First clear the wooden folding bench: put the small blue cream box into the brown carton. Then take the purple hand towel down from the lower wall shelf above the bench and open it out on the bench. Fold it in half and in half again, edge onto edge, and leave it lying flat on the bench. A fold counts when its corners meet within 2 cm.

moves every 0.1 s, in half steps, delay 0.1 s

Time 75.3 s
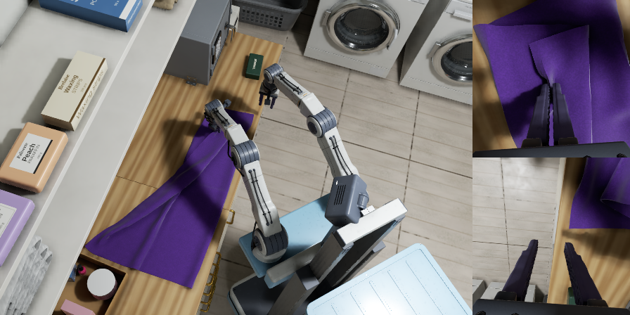C561 R572969572501600507404499527040e613899508 L518989551507598521587504450004e542905474

L393440559527478538500
L381454568536478535500
L375468574545482530500
L371478577548484526500
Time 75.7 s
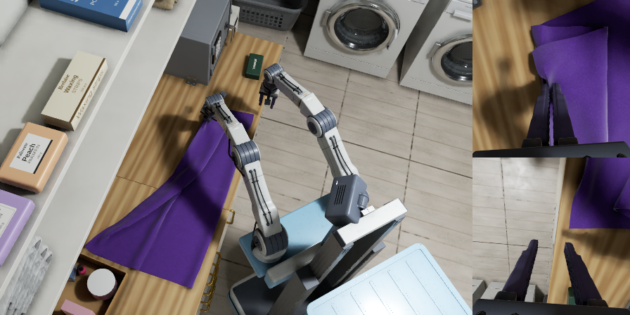C561 R572969572501600507404499527040e613899508 L505981558488594531589524460004e541905474

L371486575548484526500
L371494575550486526500
L371502575548486526500
L372506573550486526500
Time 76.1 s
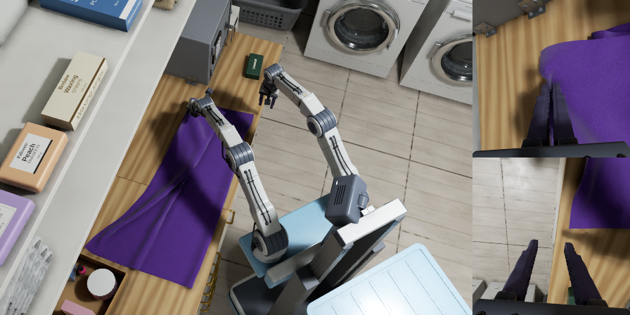C561 R572969572501600507404499527040e613899508 L482978572471579554586546479004e534913475

L376512571551486528500
L384518564553488527500
L405528551545490521500
L428538538533492517500
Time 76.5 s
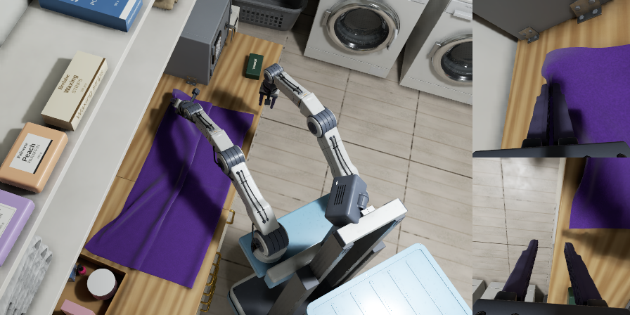C561 R572969572501600507404499527040e613899508 L463981583457558569580560498004e527929478

L453540523520494510500
L473540513
L487528506
L494516502
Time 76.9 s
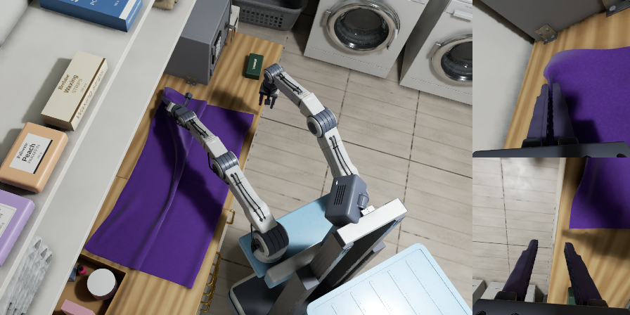C561 R571969572501600507404499527040e613899508 L456987587452548574576564508004e525941479

hold
hold
hold
hold
L498500501500500500522
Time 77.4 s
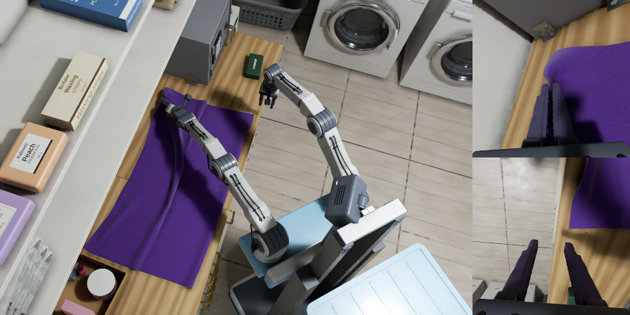C561 R571969572501600507404499527040e613899508 L455988587452547574576565508004e525942479

hold
hold
L499500498
L504492494
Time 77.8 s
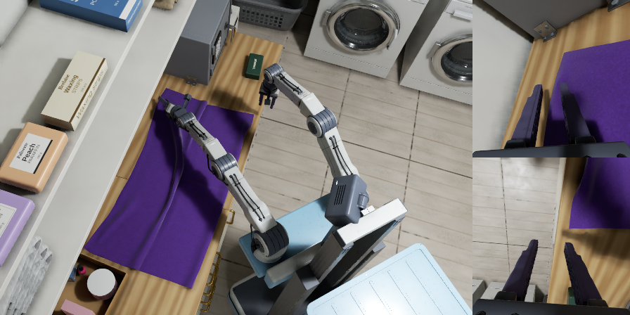C561 R572969572501600507404499527040e613899508 L455988587452547574576565508026e525943479

L514464477492500496500
L522440457485498492505
L527428433477498486500
L527434414469498483505
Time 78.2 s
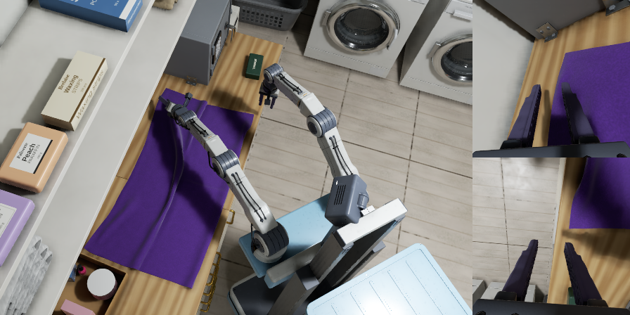C561 R572969572501600507404500527040e613899508 L457982583453551572577563506031e526934478

L525440400464498480500
L524448404465498482500
L517464429474498485500
hold
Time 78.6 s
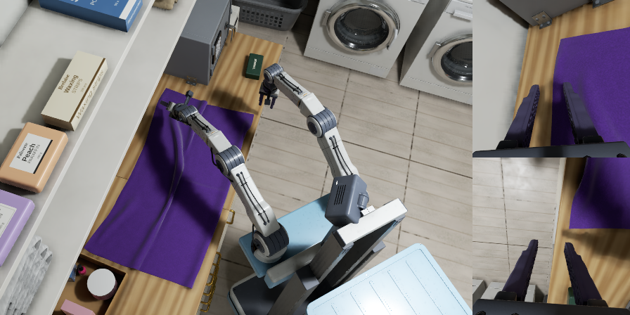C561 R572969572501600507404500527040e613900508 L461972568458568560583555496036e528912471

L503494484492500496500
hold
hold
hold
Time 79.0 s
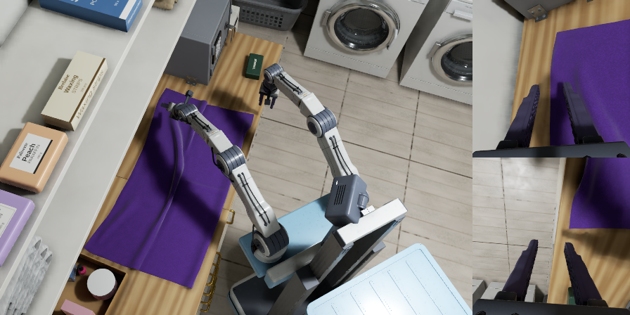C561 R572969572501600507404499527040e613899508 L462972566459571558584553494036e529910470

L506498446489500493500
L509492392481502487500
L513486345473502481500
L514484327471502480500
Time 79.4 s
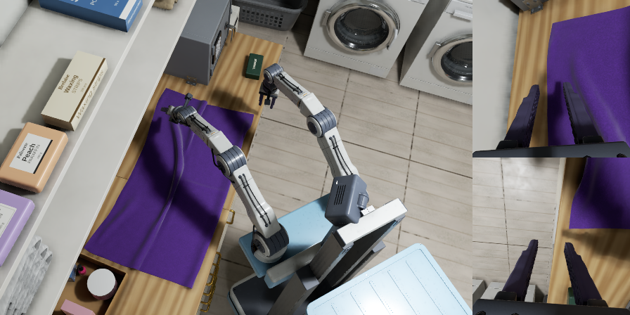C561 R571969572501600507404499527040e613899508 L463971553463577553587549490036e529902464

L517486322468502479500
L518484320467502477500
L518484320465502477500
L520484319465502477500
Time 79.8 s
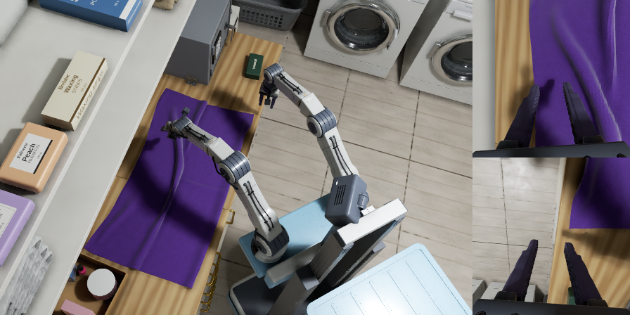C561 R572969572501600507404500527040e613900508 L465969529472587541591538483036e531892454

L520486319465502477500
L522486319465500477500
L524488318465500477500
L526490318465502477500
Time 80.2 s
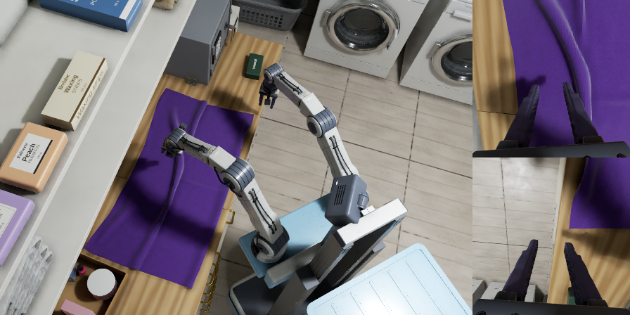C561 R571969572501600507404500527040e613900508 L468966501483595525594523477036e533884442

L527492317465502476500
L530494318465502477500
L532496319471502480500
L533500321479500486503
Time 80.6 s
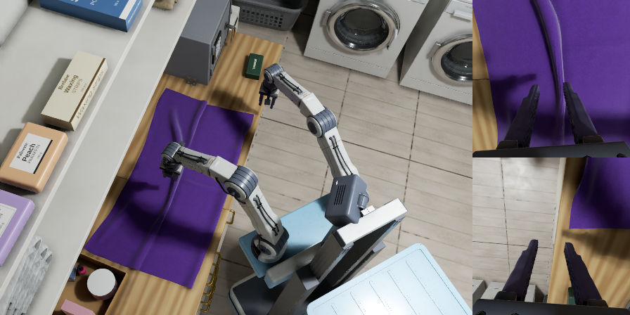C561 R571969572501600507404500527040e613900508 L473965469496600506596506473036e536878430

L536504325487500492500
L537508328493500498500
L540512330496500501500
R497502499 L542514331499500503500
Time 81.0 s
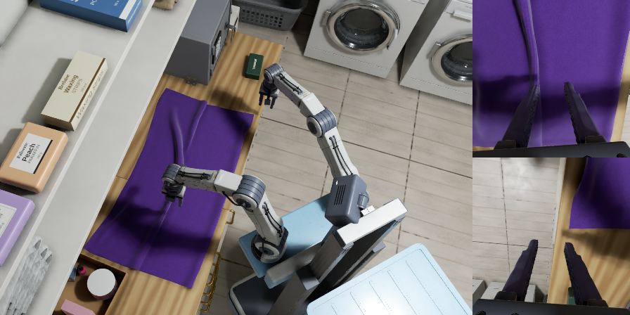C561 R572969572501600507404500527040e613900508 L478966446499600502596502473039e541874422

R487508498 L547518334499500504500
R473516496501500504500 L550522335499500504503
R461524496 L553524336
R456526495502500506500 L553526338499500503500
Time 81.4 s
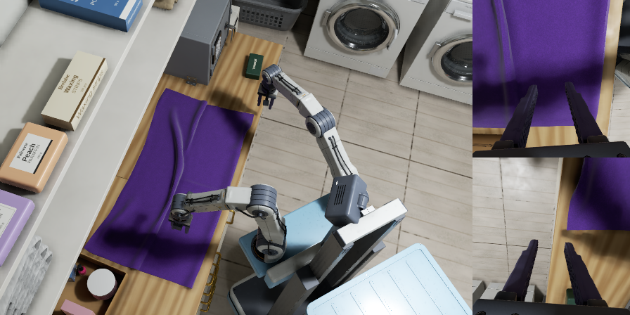C561 R569971571501600507404499527040e612900508 L485969420497600502596504473042e551870413

R455528496502500506500 L553528338499500503500
R455528496502500508500 L553528338499500504500
R455528496502500508500 L553528336
R456526495 L551526345499500504503
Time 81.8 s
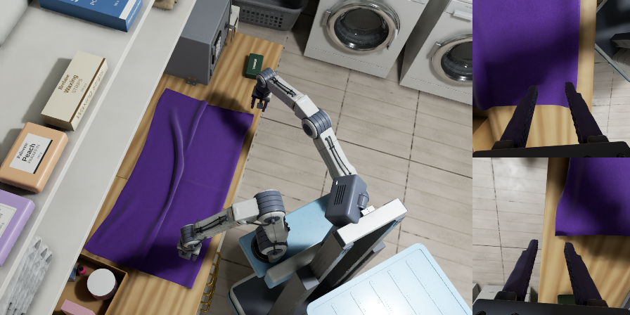C561 R561976571497600508404495527040e608904508 L494974391494600503596506473042e557869407

R470518497 L539518385
R482510497
R494502500501500502500 L510504472
R497502499
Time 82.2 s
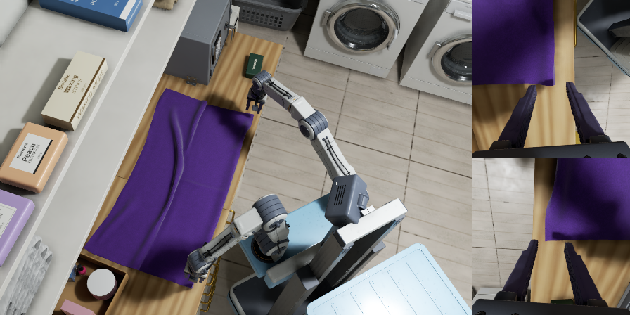C561 R557978570496600509404494527040e607906509 L499976377493600503596507473045e556869403

hold
R500500500
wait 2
R502542506500500500504 L502548506500500500505
R505582509 L505594509
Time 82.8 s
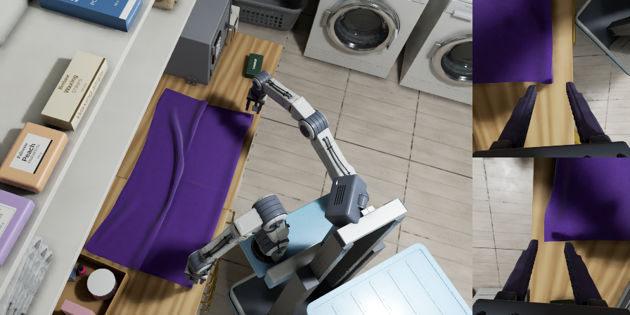C561 R557978570495600509404493527042e607906509 L499976377493600502596507473046e556870403

R505604509 L506616511
R504592505 L505602509
R503562503 L504568505
R501536502501500502491 L501540502498500501490
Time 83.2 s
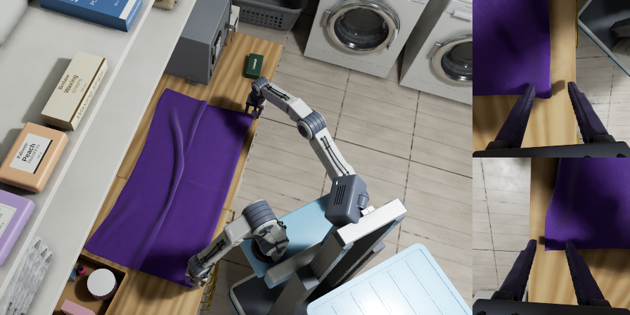C561 R558991571496600508404493527044e606910511 L500991378494600502596507473050e547872399

R496516501 L496518501
R492506502500500500491 L492506502500500500490
R489506504 L487506504
R486506502500500500490 L485506507499500498490
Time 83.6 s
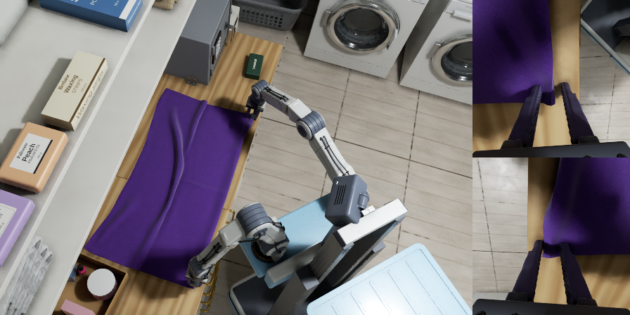C561 R557995572495599509404493527026e605912512 L500995378493600502596507473030e544873397

R484504503500500500490 L483506505
R486506502500500500492 L485506505499500498490
R484506503499500498492 L483506505
R486506502 L485508507502500499494
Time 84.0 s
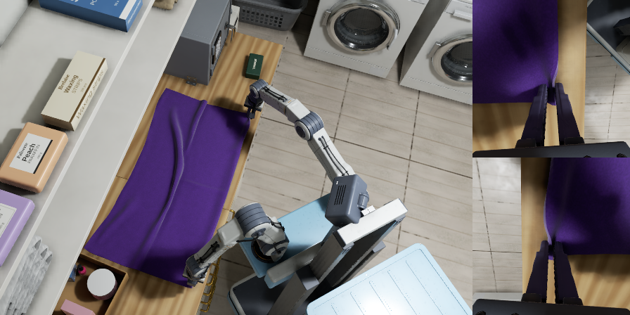C561 R556995572495599509404492527007e604913512 L497995379493600501596507473011e543874398

R488506502 L487508506502500499494
R490506501 L490510503
R494506500500500500500 L492510502500500500500
hold
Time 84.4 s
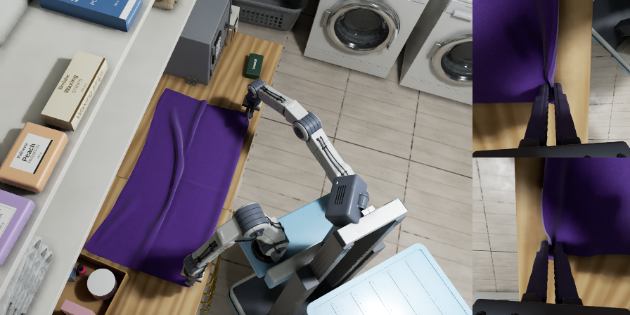C561 R554995573495599509404493527007e603915512 L496994379493600502596507472008e542874398

hold
hold
hold
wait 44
R502490499 L503494501
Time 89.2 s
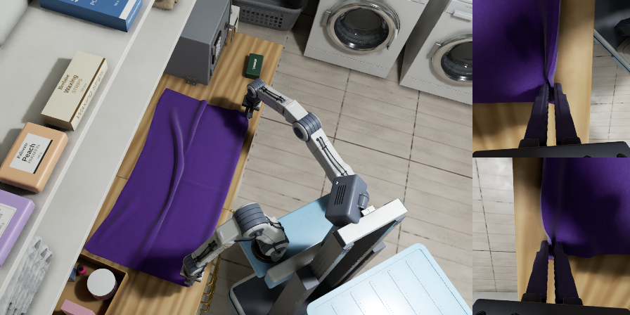C561 R553995573495599509404493527007e603915512 L495994380493600502596507473008e542874398

R508474498 L506478498
R519456494 L515460495
R533440492500500500495 L529446491
R544434488 L539436485
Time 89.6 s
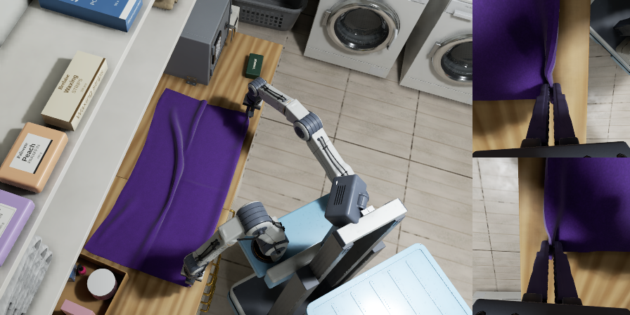C561 R555991572495599509404493527005e603914512 L496991379493600502596507472005e544873399

R554440485 L549440482
R560464483 L555464480500500500490
R562494484 L557492482
R560522483 L555520482
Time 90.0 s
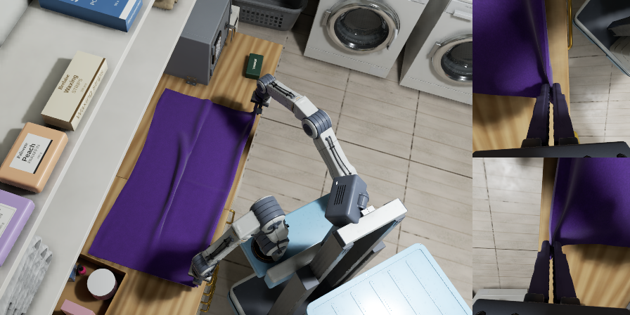C561 R564982570495599509404492527004e611901508 L505983376493600502596507473004e556870403

R554536485 L551534484
R538530488 L536532488
hold
hold
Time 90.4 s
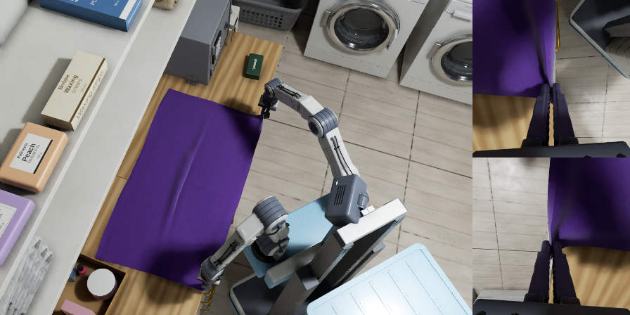C561 R571987568495599509404493527004e614897507 L511987374493600502596507473004e557870401

hold
R502502499
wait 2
R501464502504498501500 L504462499499500496500
R503426501508496499500 L506426498498500492500
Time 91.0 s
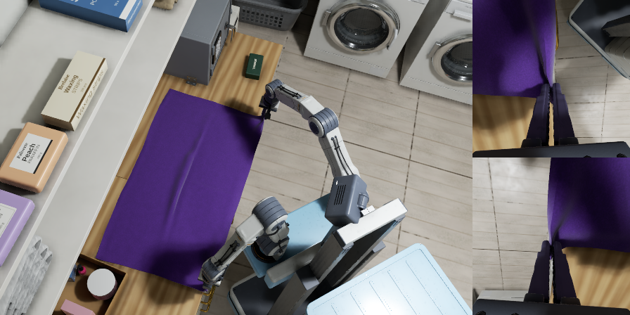C561 R572987568495599509404493527004e614897506 L512987374493600502596507473004e557869402

R504392499511494501500 L510394497497500490500
R506382498513494500500 L511382494497500490500
R505380496513494502500 L511380496
R508378498515492501500 L511378496498500494500
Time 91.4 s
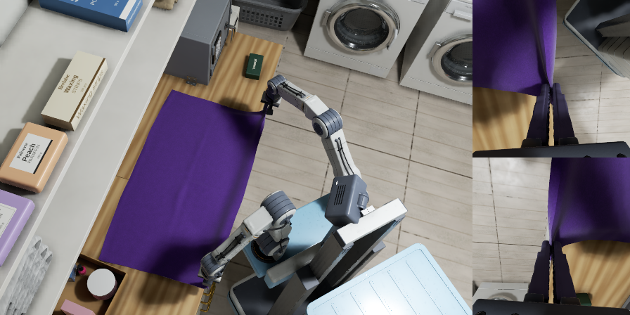C561 R572974568494599514403491525004e617891502 L513974374497600500596503472004e564868407

R508378498517492501500 L511378496
R508378499519490500500 L511378496
R506378498519492500500 L511378496
R506378500519492500500 L511378496
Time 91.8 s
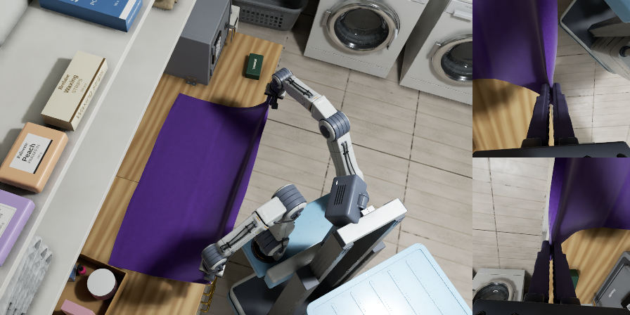C561 R573953567493597523403488519004e622883493 L515953373499600500596501472004e574868413

R508378498517492501500 L511378496
R508384498517492501500 L511386496
R506414498513492502500 L510416497
hold
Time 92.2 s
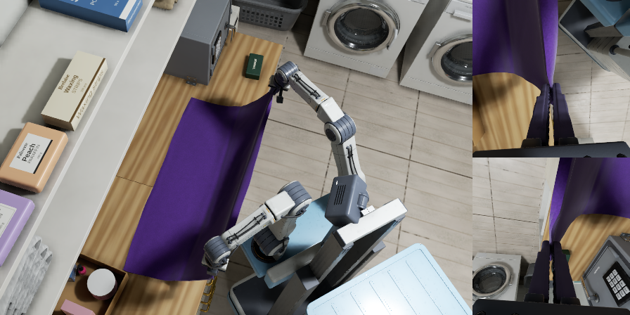C561 R574934567491594532402486514004e625880488 L516934373499600500596501472004e577868416

L502482499
hold
L500498500
hold
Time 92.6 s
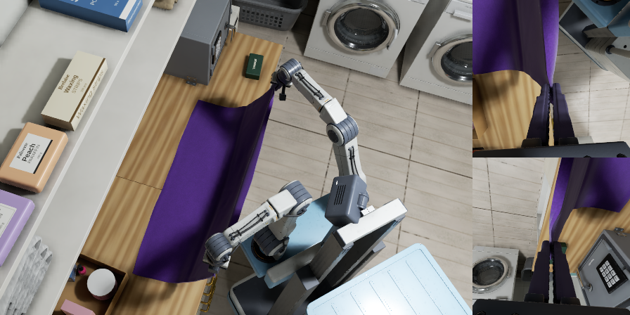C561 R574930567490594534402485512004e625879488 L517930373500600500596500472004e577868416

hold
hold
R511484494 L505486496
R520470491 L506474494
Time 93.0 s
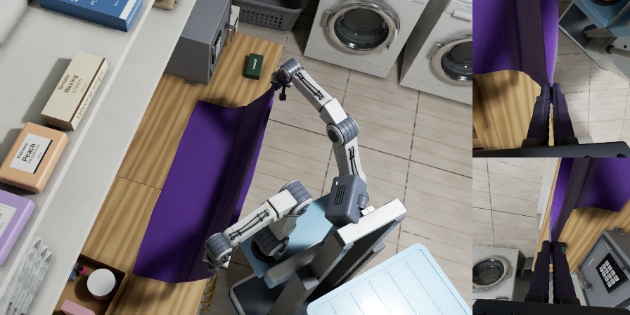C561 R574930567490594534402485512004e626879488 L517930373500600500596500472004e577868416

R520464489 L504470492
R504474494 L492480496
R460506506506496500500 L458510505
R418540518515494501500 L423544514
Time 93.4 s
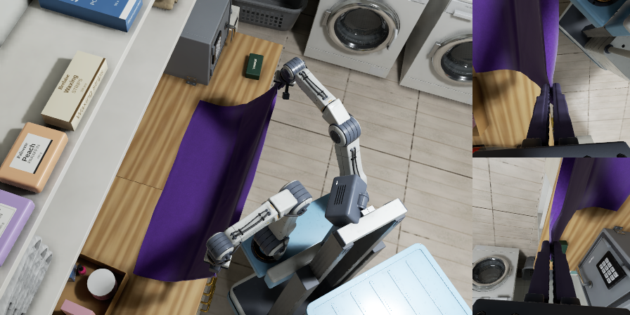C561 R577926566490593534402485512004e627878486 L517926372499600500596500472004e576868415

R386568524521490502500 L393570522
R373580528524488503500 L385586526
R373588530527488504500 L383592527
R374594532527486504500 L383596529
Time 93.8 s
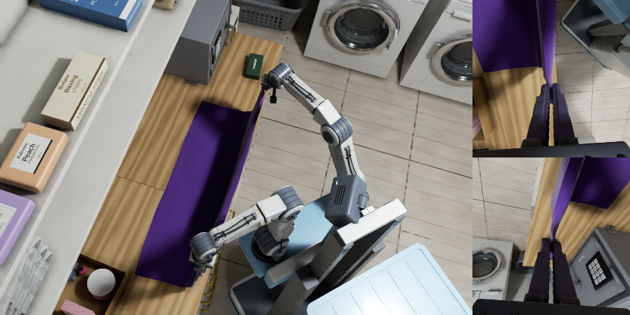C561 R560935570488590543401484505004e617884490 L501936375500600500596499472004e564868408

R378600531528486503500 L388600530
R382604532528486503500 L392604530
R390608529527486504500 L400606530
R398610529525486505500 L408606527
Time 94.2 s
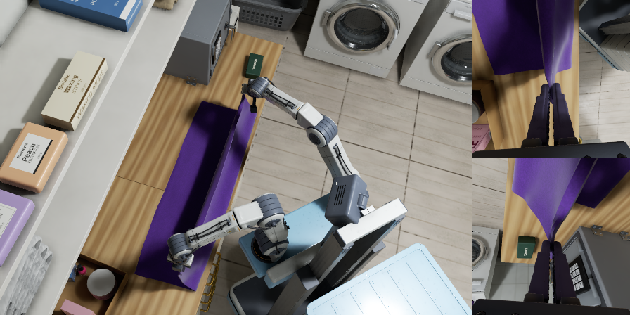C561 R543949574484583553402483498004e608890492 L486950379500600500596499472004e553870404

R413606524520488504500 L419602524
R426602519516492503500 L429600521
R440600515511494503500 L440598517
R446600515511494501500 L448598515
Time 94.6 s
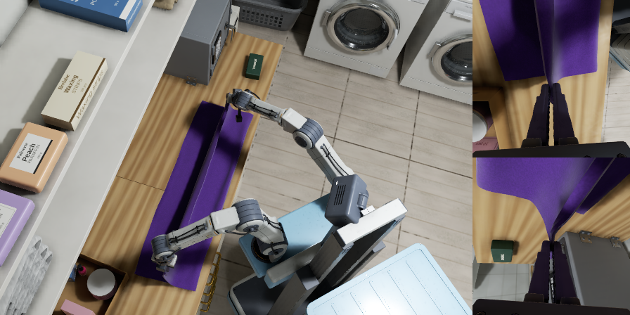C561 R527968578479576562402482489004e596904496 L471968383500600500596500472004e534877401

R452602515509494501500 L452598513
R456596512509496501500 L457594512
R467572508 L469568508
R482540504504498501500 L483538505
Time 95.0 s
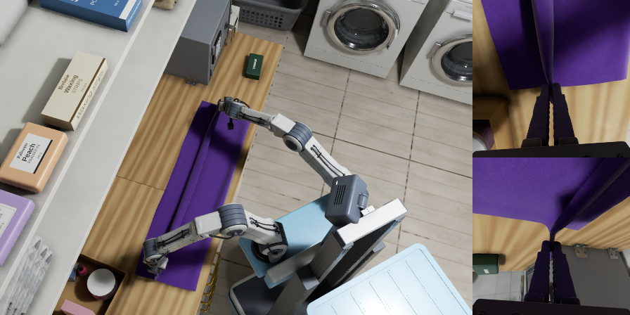C561 R520983581477573565403482486004e590915499 L463984385500600500596500472004e524883400

hold
hold
R500502500
hold
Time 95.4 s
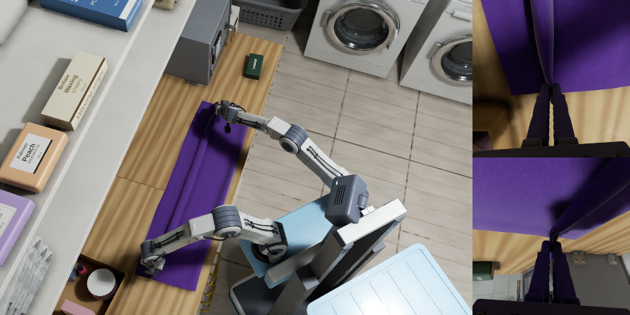C561 R518987581477572566403482485004e589917499 L462987386499600500596500472004e523884400

hold
hold
R491504505 L494508502
R482510508 L487516504
R474516510 L481522506
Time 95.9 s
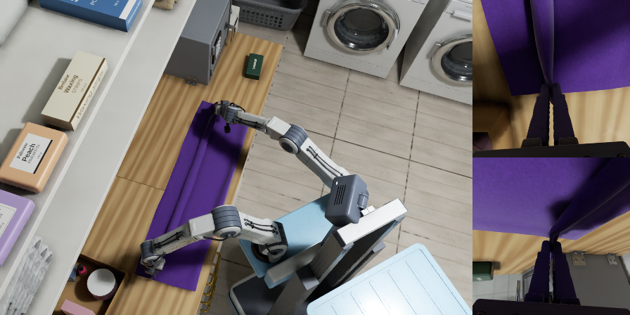C561 R517987581477572565403482486004e589919499 L461988386500600500596500472004e522884400

R471518509 L479524507
R477516507 L482518504
R483512505500500500534 L486514502500500500540
hold
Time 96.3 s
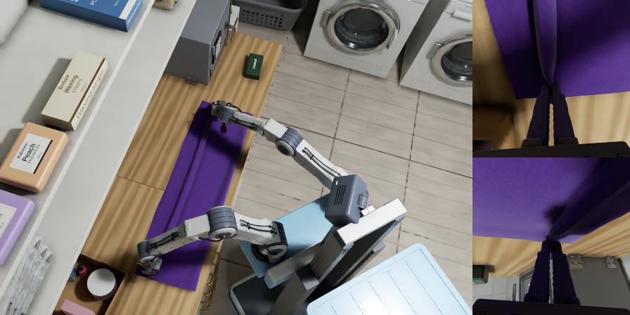C561 R514990582477572565403482486004e587924500 L458990387500600500596500472004e519886400

R494504502
hold
R496498501501498502500 L498498501
R484484503503500510500 L483486505
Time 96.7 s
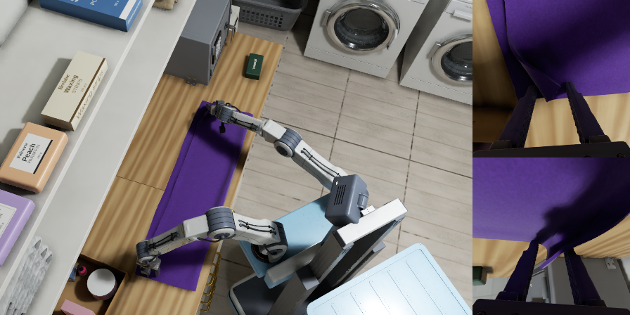C561 R513990583477572565403482486038e586927500 L458991387500600500596500472044e518887400

R473466507506500519500 L466468507
R469446508507500523500 L458448505
R476432504507500521500 L458430501
R487422500505500515500 L463416497
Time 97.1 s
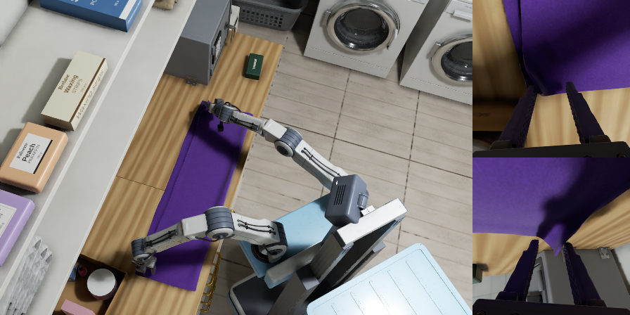C561 R509984584470567568405473485038e586924500 L452985388500600500596500472044e517888400

R495420497504500511500 L471412495
R499440496 L480434496
hold
R502488499 L496484499
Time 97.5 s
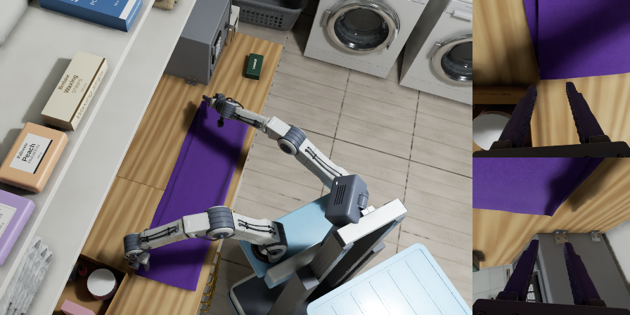C561 R508973583467565569406468484038e588918498 L448974387500600500596500472044e517888401

hold
hold
L500500500
R502500499497498499500 L502500508500502500500
R516498499496486495500 L517494545499514504500
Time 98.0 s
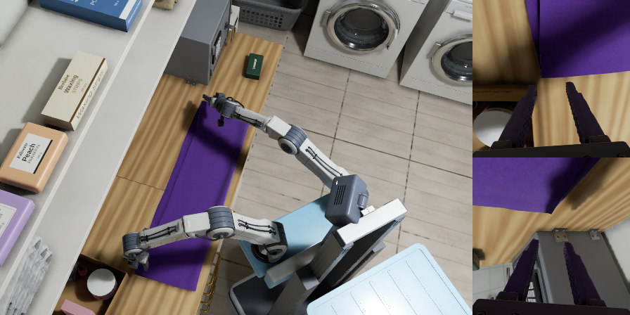C561 R508973583467565569406468484038e588918498 L448973387500600500596500472044e517888401

R533496498495474491500 L534484592497528509500
R547494497496462489500 L550478629495538516500
R553492496496458487500 L555474646493544519500
R556494492494456487500 L559476651493546519500
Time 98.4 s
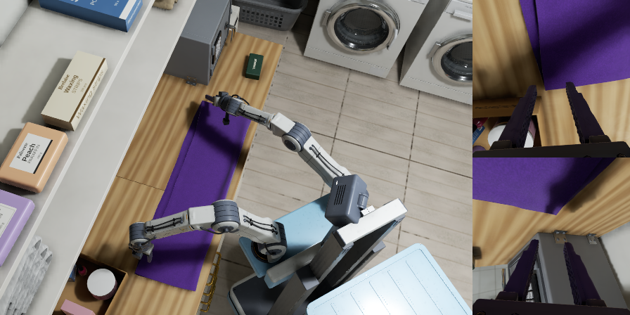C561 R513973583461568562408472472038e595910500 L453971401494600498591505459044e527880409

R557494494494456487500 L558474654493546517500
R557496494493456485500 L558478656495546516500
R557496494495456485500 L556480656495544516500
R556498491495456485500 L556484656495542516500
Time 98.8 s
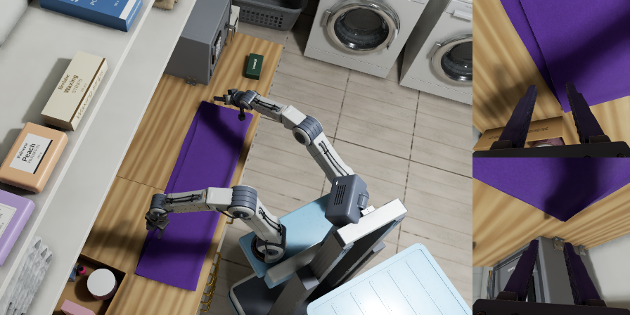C561 R521972582454572551414477455038e601904502 L461967422485599497579510440044e537875415

R556500491496456487503 L554486657495542516500
R555506489493456485500 L555488659495548518500
R555508489493454485500 L553490659494554521500
R555512487493454485500 L552492662493560523500
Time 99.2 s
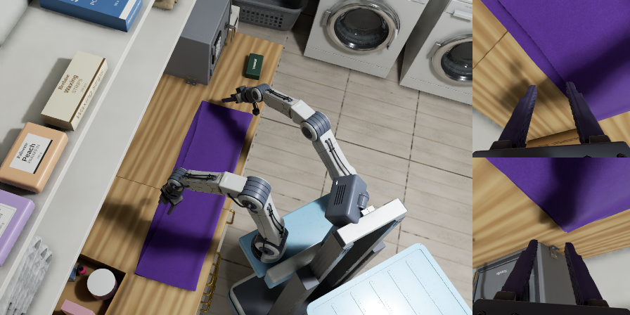C561 R531972581449578536427482434041e609900505 L470965450474596498559515420044e548872422

R555512487494454487503 L550496663491562524500
R556516484494456487500 L548498663491562524500
R556518484496456487500 L549500665493562523500
R558522484495456485500 L549502665493562523500
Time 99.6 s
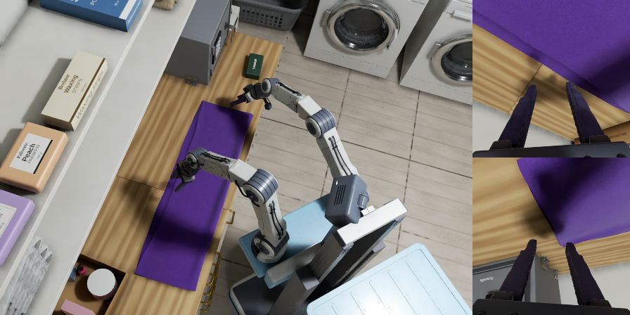C561 R538974579448582522441485420044e613900508 L477964472463593503531515406044e550872427

R558522484495456485504 L549502665493562523500
R558522486493456485500 L551502664493562523500
R556520486494458487500 L551502664493562523500
R541514491495470491500 L549504661493564523500
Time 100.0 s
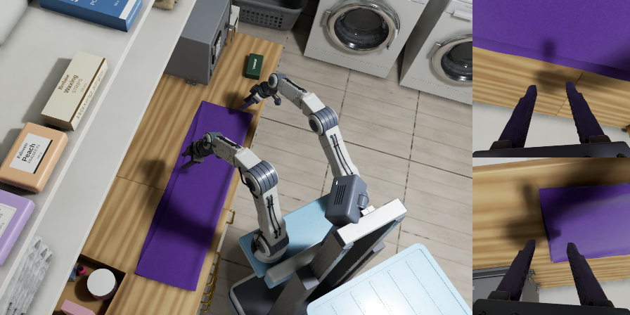C561 R548978576452587506463486408048e616902512 L485964501453587514493512401044e551875440

R525508494 L548508657491566526500
R510502497499492496500 L544510652491566526500
L544514652491562524500
L545518654493550519500
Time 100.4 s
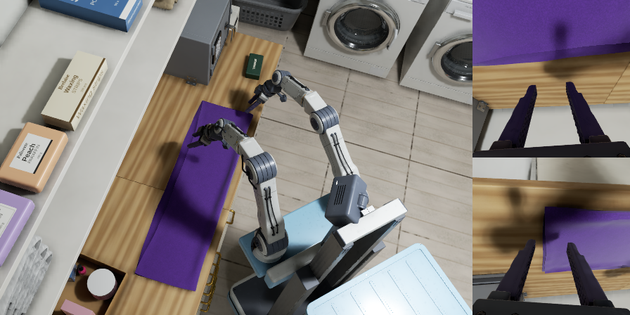C561 R553979575454589500473486405048e617903514 L492966526449582527458503409044e552881451

R500502500500500500500 L548524655497540516503
L548532657497530511500
R500500500 L546538657497528511500
L547544659497528511500
